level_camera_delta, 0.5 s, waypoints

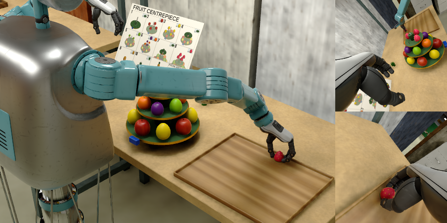R 357 1011 1413, 0 100 1, 90 1 -44, 26, tips 15 26 124, 21 68 125, 4 66 125. L -238 713 1811, 0 100 0, -98 0 19, 55, tips 15 -12 124, 21 -81 125, 4 -82 125. Base. Camera 1897, -1 51 86, 100 2 0

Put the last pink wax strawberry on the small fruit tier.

R499464500499499500485t500510498i499492498m500496499 L500500499500500500501t499500500i500500500m500501500 B500500500
